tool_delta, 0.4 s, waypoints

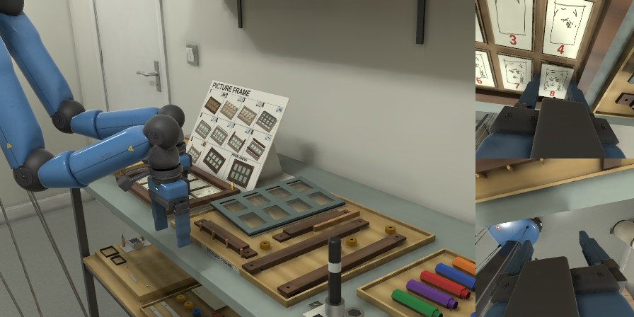R -171 529 1116, 0 100 0, 56 0 -83, 94. L -200 590 1481, 0 100 0, 53 0 -85, 55. Base. Camera 1470, -2 31 95, 100 5 0

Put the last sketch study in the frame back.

R500500500 L500501504500500500494 B500500500
